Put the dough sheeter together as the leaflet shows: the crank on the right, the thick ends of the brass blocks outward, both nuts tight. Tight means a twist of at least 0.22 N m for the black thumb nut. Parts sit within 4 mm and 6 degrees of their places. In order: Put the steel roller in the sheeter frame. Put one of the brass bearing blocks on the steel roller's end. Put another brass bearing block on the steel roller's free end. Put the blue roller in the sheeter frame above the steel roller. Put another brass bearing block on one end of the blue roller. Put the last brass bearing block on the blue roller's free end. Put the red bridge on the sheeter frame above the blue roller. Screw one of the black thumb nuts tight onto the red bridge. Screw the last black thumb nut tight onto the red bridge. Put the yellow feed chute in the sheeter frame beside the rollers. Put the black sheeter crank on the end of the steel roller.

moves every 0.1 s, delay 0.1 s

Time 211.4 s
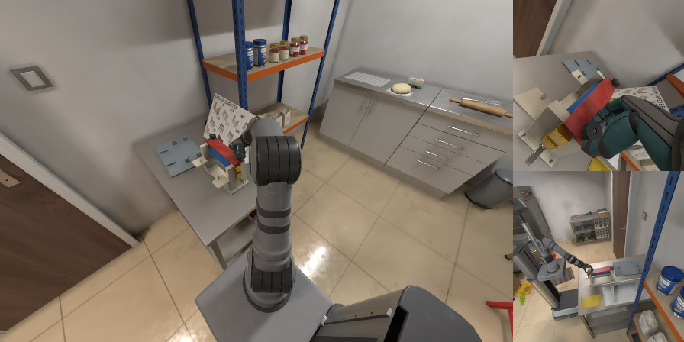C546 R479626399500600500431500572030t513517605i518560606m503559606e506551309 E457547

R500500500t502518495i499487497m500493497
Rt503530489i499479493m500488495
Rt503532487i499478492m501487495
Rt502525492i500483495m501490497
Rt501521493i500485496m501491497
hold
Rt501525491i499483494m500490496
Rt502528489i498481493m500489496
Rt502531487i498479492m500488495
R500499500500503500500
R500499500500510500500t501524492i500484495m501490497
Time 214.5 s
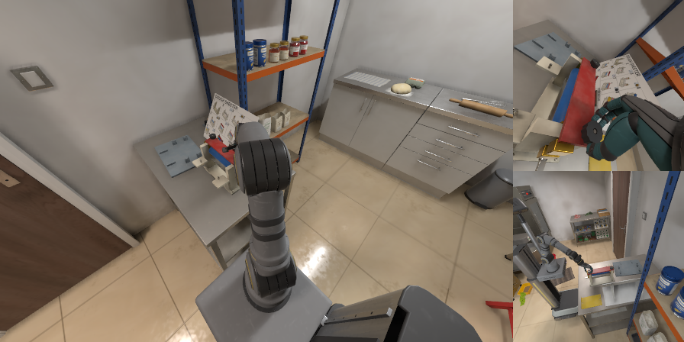C546 R478626399500600500473500596031t505517603i520560605m503562606e500548303 E457547

R500500500t506493501i498509500
Ri498503500m500502499
Rt503500500i499499500
hold
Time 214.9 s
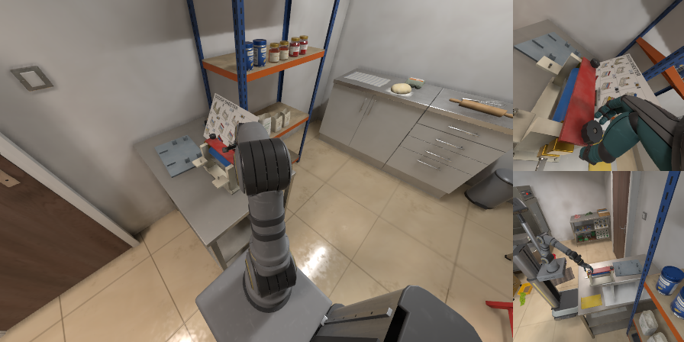C546 R478626399500600500473500596049t511508604i518570605m503569605e500548303 E457547

R500500500500496500500
R500500500500490500500
R500500500500484500500
R500500501500481500500
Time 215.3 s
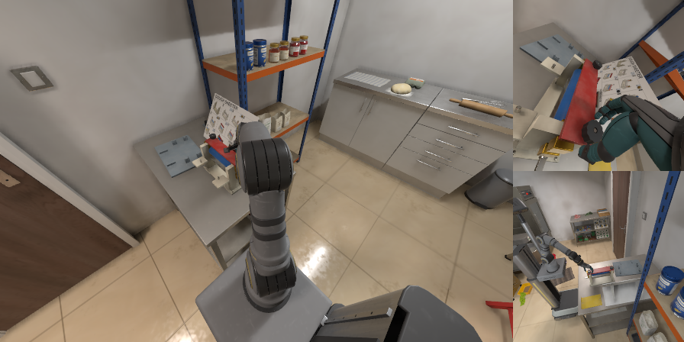C546 R479626398500600500466500594048t513509604i518570605m503569605e501548304 E457547

R500500501500483500500
R500499501
hold
hold
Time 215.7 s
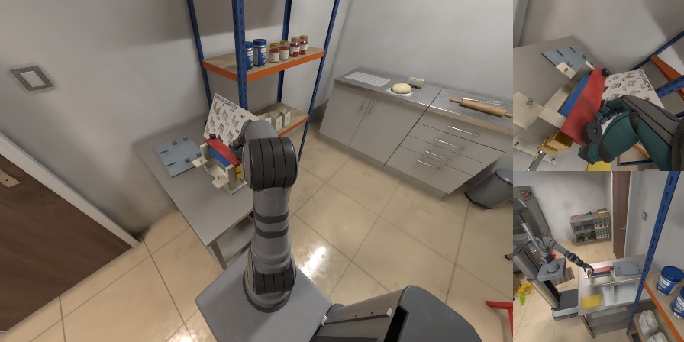C546 R479626399500600500450500587048t513509604i518570605m503569605e503549306 E457547

hold
Rt500503500i500497500m500498500
Rt500505500i500495500m500495500
Rt500505500i500495500
Rt500505500i500495500m500495500
Rt500504500i500495500m500495500
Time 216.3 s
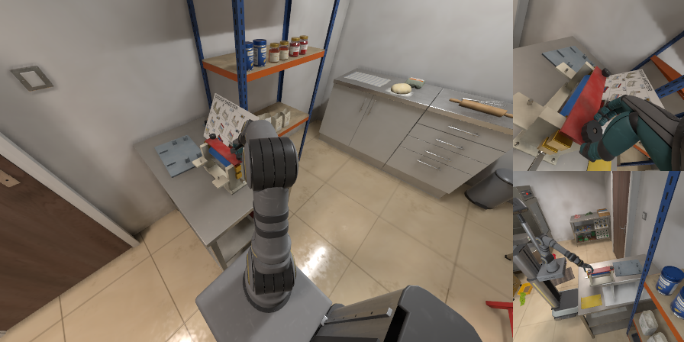C546 R479626399500600500450500587040t513513604i518565605m503565605e504549306 E457547

Rt500504500i500495500m500496500
Rt500504500i500496500m500496500
Rt500504500i500501500m500496500
Rt500501500i500501500m500496500
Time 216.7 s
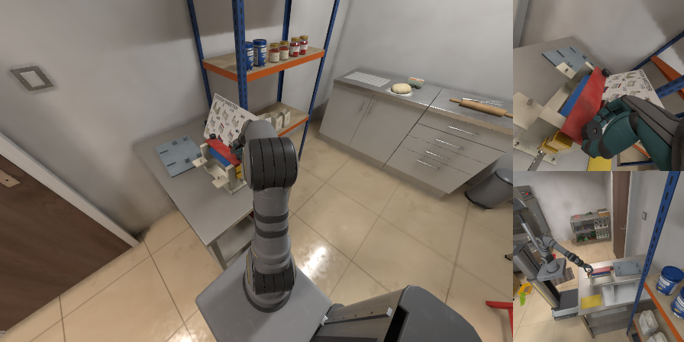C546 R478626399500600500450500587030t513518604i518561605m503560605e504549306 E457547

Rt500506499i500495499m500499499
Rt501518495i499487497m500495498
Rt502520495i499486497m500494498
Rt502521494i499486497m500493498
Rt502522493i499485496m501492498
Rt502524492i499484495m501491497
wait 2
R500500501500507500500
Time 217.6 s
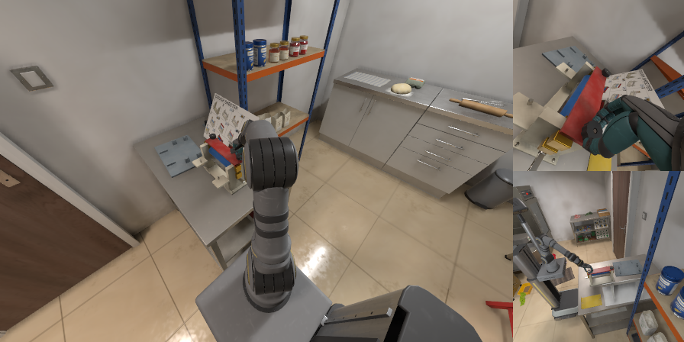C546 R478626399500600500450500587026t513520604i518559605m503559605e504549306 E457547

R500500501500515500500
R500500501500521500500
R501500501500522500500t504527490i499482494m500490497
R501500501500522500500t507530488i499480493m500489496
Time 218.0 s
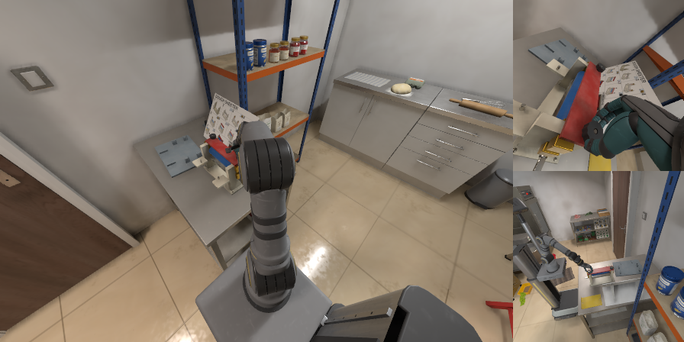C546 R478626399500600500466500594026t509520604i518558605m504559605e502549304 E457547

R501500501500522500500t509533486i499478492m500487495
R501500501500522500500
R501500501500523500500t512533486
R502500501500523500500
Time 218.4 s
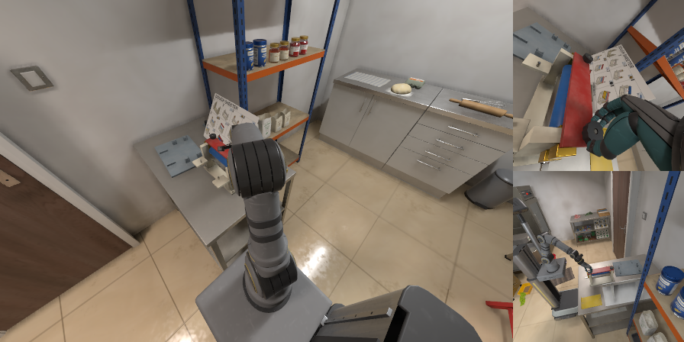C546 R478626399500600500490500600024t505521603i520557605m504559605e498548302 E457547

R502500501500522500500
R502500501500516500500t517533486
hold
Rt519533486
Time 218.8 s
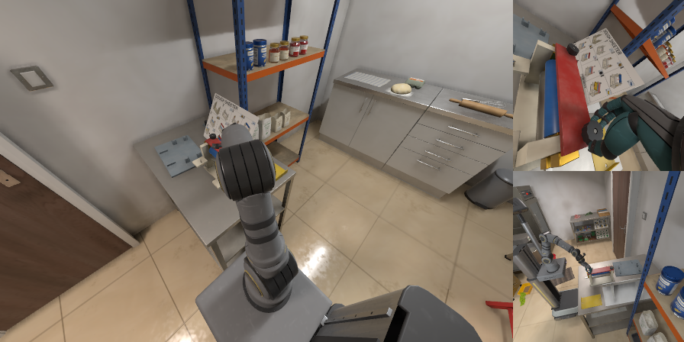C546 R479626399500600501512500599023t504521603i521556605m503558605e494549302 E457547

hold
Rt520533485m500488496
Rt514526491i496484494m500491497
Rt506509499i498495499m500497500
Rt500499500i500501500m501501500
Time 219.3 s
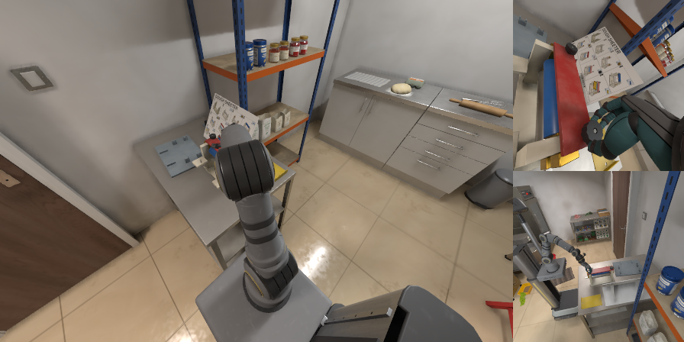C546 R478626399500600500513500599023t504521603i521556605m503558605e493549302 E457547

Rt500499500m501501500
Rt501498500i500502500m500502500
Rt501498500i500502500m500502500
Rt503493500i500505500m500506500
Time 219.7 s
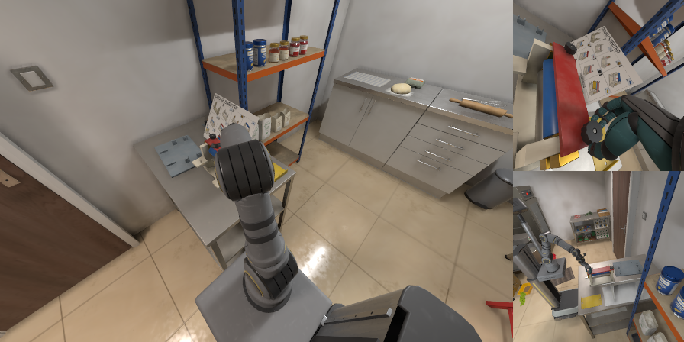C546 R479626399500600500514500599027t503519603i521559605m503560605e493549302 E457547

Rt506488501i498512500m500511500
Rt507491501i497509500m500509500
Rt506496501m500504500
hold
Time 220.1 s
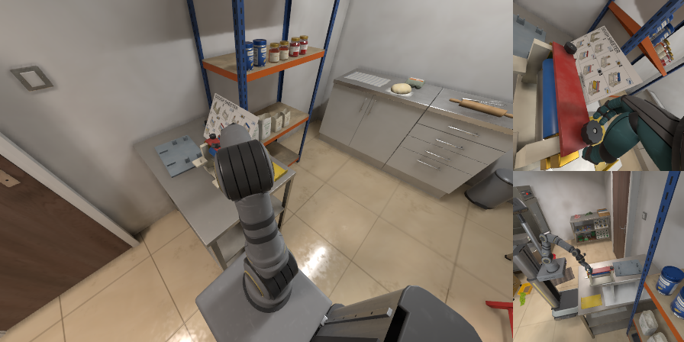C546 R479626399500600500514500599047t508509604i520569605m503569605e493549302 E457547

Ri499500500
R500500500500499500500t501500500
R500500500500493500500
R500500500499487500500t501500500
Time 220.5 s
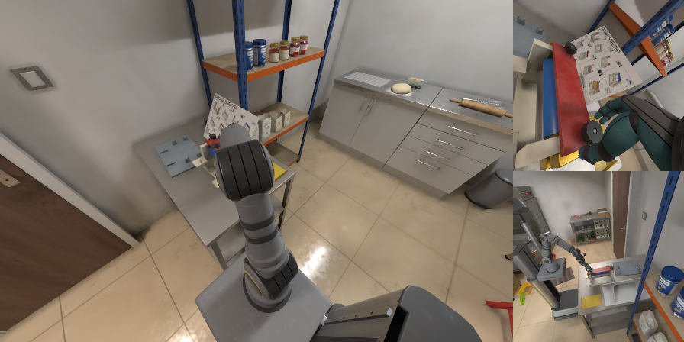C546 R479626399500600500514500599048t512509605i518569605m503570605e493549302 E457547

R500500500499482500500
R500499501500481500500
R500499501501486500500
hold
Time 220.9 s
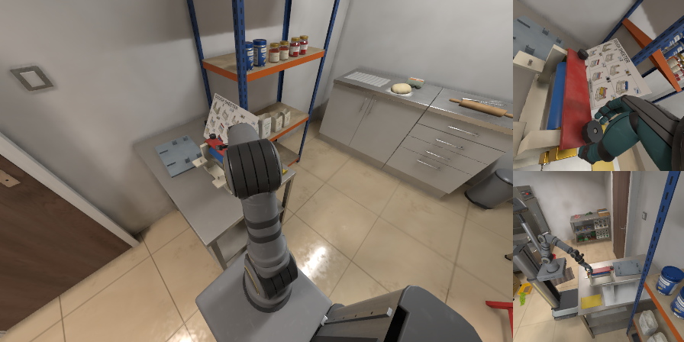C546 R478626399500600500493500600048t512509605i518569605m503570605e496549302 E457547

R500500500
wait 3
Rt500503500i500497500m500497500
Rt500505500i500495500m500495500
Ri500495500m500495500
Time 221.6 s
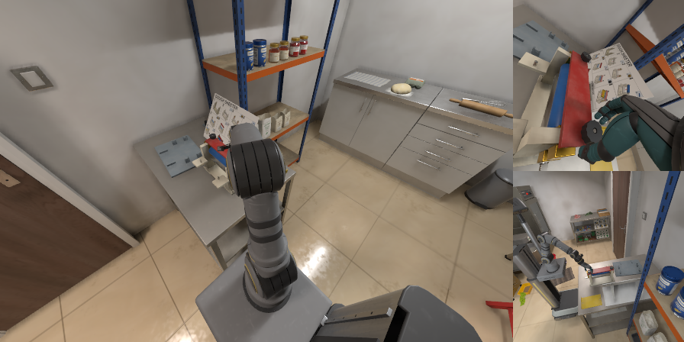C546 R479626399500600501490499599047t513509605i518569605m503569605e498548302 E457547

Rt500504500i500495500m500495500
Rt500504500i500495500m500495500
Rt500504500i500495500m500495500
Rt500504500i500496500m500495500
